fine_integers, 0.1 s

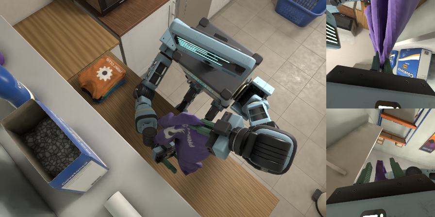R 548 208 1215, 10 93 36, -86 26 -44, 51. L 482 169 1539, 14 -86 -49, 99 16 0, 7. Base. Camera 701 238 2134, -29 -26 -92, -69 73 2
54765,20847,121523,-10335,6893,8473,5115,48168,16925,153898,14202,16738,-8391,667,0,0,0

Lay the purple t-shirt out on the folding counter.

54746,22282,122444,-10185,7312,7717,5115,48126,16943,153933,14223,16718,-8405,421,-6,-13,-1
